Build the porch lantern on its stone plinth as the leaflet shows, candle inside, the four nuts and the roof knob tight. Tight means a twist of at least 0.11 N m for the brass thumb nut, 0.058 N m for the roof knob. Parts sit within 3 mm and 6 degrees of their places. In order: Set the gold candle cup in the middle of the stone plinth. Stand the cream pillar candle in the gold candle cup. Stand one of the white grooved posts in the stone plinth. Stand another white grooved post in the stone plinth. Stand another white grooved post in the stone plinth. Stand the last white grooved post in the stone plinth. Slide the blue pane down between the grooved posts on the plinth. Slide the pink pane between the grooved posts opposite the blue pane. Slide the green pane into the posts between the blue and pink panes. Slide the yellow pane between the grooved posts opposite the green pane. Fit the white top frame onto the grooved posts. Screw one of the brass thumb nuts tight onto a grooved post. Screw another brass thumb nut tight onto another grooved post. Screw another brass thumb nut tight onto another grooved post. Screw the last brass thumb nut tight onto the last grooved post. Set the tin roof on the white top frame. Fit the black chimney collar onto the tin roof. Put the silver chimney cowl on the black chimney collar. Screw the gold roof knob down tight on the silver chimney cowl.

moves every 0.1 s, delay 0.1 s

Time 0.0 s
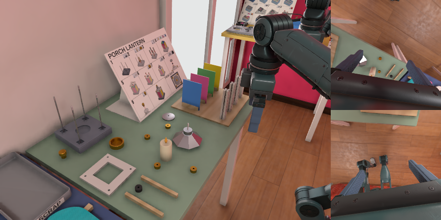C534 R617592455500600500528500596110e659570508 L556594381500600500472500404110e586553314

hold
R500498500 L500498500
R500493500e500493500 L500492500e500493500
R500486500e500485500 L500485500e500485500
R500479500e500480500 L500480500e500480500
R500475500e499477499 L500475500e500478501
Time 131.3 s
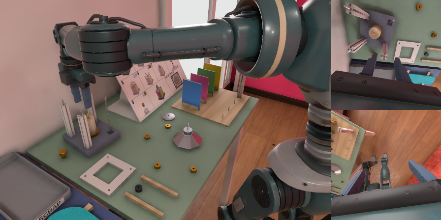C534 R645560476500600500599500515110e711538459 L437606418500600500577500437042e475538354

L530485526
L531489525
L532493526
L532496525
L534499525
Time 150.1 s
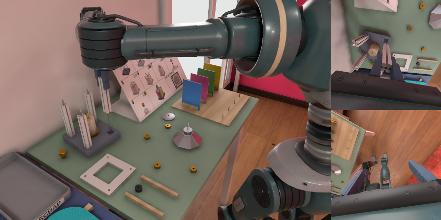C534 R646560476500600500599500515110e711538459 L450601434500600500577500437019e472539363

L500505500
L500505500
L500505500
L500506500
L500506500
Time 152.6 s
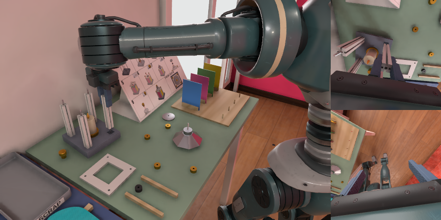C534 R645560476500600500599500515110e711538459 L450618434500600500577500437019e472541366

L500507500
L500507500
L500505500
L500503501
hold
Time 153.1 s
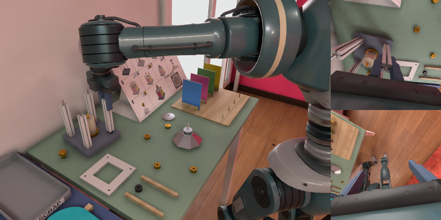C534 R645560476500600500599500515110e711538459 L450622434500600500577500437019e471541367

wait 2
L501501500
hold
L501502500
L501502500
L501502500
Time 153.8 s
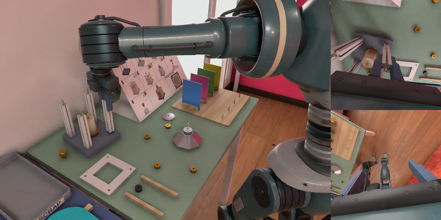C534 R645560476500600500599500515110e711538459 L450622434500600500577500437019e471541367

L500502500
L500503500
L500503500
L500502500
L501502500
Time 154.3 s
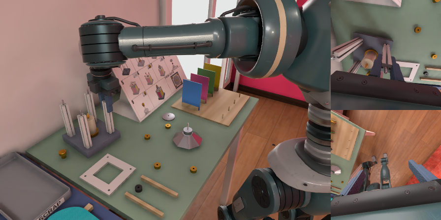C534 R646560476500600500599500515110e711538459 L450624434500600500577500437019e471541367

L501502500
L501502500
L501502500
L501503500
hold
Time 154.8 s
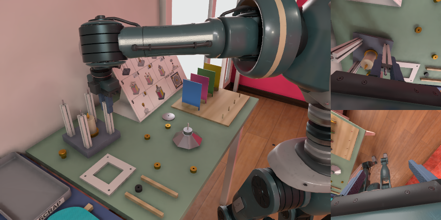C534 R645560476500600500599500515110e711538459 L450624434500600500577500437019e471541368

L500502500
L500502500
hold
hold
L500502500500500500516
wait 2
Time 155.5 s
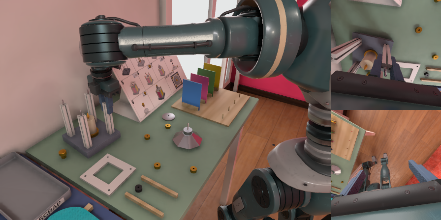C534 R646560476500600500599500515110e711538459 L450625434500600500577500437021e471541368

hold
hold
hold
L500499500
L500497500
L500494500
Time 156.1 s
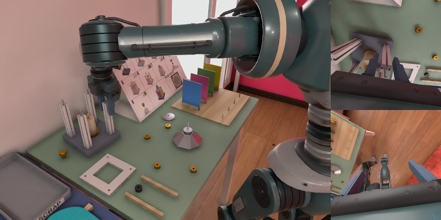C534 R645560476500600500599500515110e711538459 L450625434500600500577500437035e471542368

L500492500
L500490500
L500489500
L500489500
L500488500500500500505
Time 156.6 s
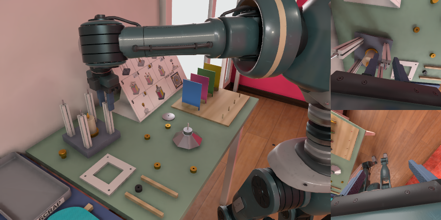C534 R646560476500600500599500515110e711538459 L450620434500600500577500437035e471541366

L500486501
L500485500
L500483500
L500482500
L500486500
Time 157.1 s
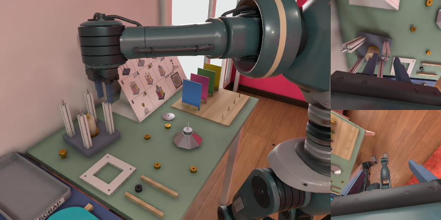C534 R646560476500600500599500515110e711538459 L450612434500600500577500437040e472540364

L501490500500500499505
hold
L500499500
L500500500500500500497
hold
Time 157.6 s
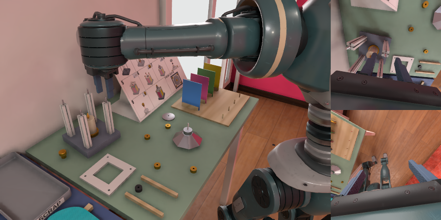C534 R646560476500600500599500515110e711538459 L450608434500600500577500437045e472540364

hold
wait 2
L507498502
L517495505
L526491507e500503499
L532489508
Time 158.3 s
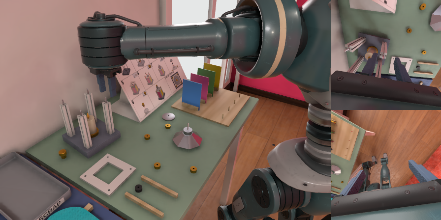C534 R645560476500600500599500515110e711538459 L453607435500600500577500437042e472539363

L533489509
L531490509
L528493510
L526495510
L522497510500499500500
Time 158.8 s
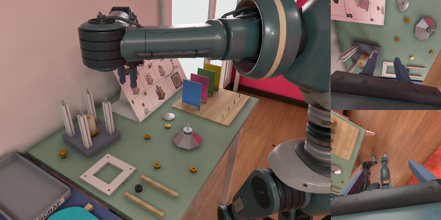C534 R646560476500600500599500515110e711539459 L471601440500600500577500437042e472540365

L519499511500498500500
L518500511500497500500
L518501511500496500500
L517501511500494500500
L516500510500492499500
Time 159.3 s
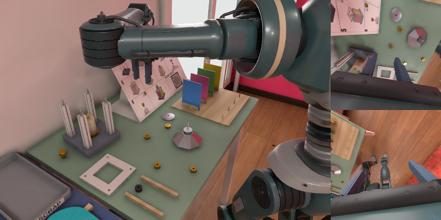C534 R645560476500600500599500515110e711539459 L482601446500600500580500440042e470542372

L515500510500490499500
L514500510500488500500
L514501510500487500500
L514501510500486500503
L513501510500485500500
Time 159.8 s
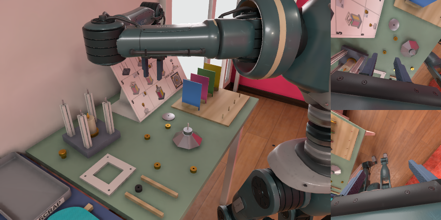C534 R646560476500600500599500515110e711539459 L490601452500600500591500458042e470544379

L512501510500485500496e500500513
L512500509500483500500e499499513
L512501509500482500500
L512502509500482500500
L511502509500482500500
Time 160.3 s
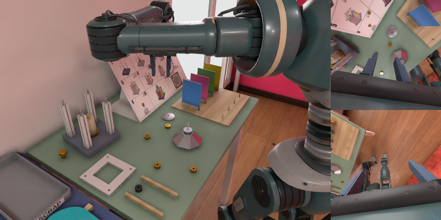C534 R646561476500600500599500515110e711538459 L497601457500600500599500488042e470545387

L511502509500482500500
L511502509500481500500
L511502509501481500500
L510502509501482500500
L510502509500482500500e502500514
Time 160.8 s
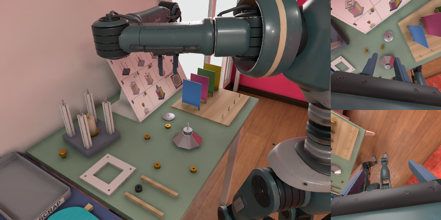C534 R646560476500600500599500515110e711538459 L503602462500600500597500525042e470547394

L510502510500481500500
L510502509500482500500
L511502508500483500503
L510502508500484500500
L510503508500485500495
